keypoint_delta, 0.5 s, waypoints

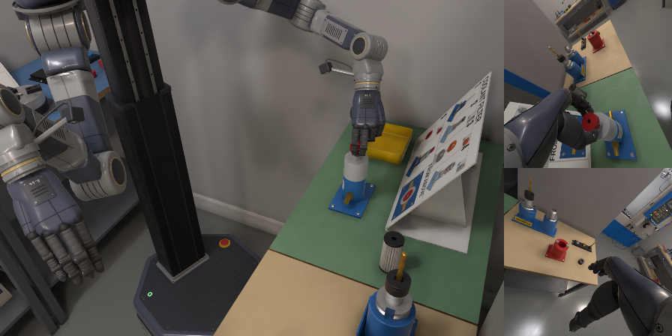R -312 508 457, 0 100 0, 65 0 -76, 96, tips 15 -12 123, 21 106 124, 4 106 125, -13 107 122, -28 104 102. L 218 658 883, -1 100 0, 13 0 99, 30, tips 15 -24 124, 23 -69 126, 6 -70 125, -10 -40 58, -21 -40 53. Base. Camera 838, -5 63 78, 100 7 0

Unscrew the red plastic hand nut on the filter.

R500500500500500500500500500 L499500500471500477532500525t503480494i499510497m500510497r500499498l500499498
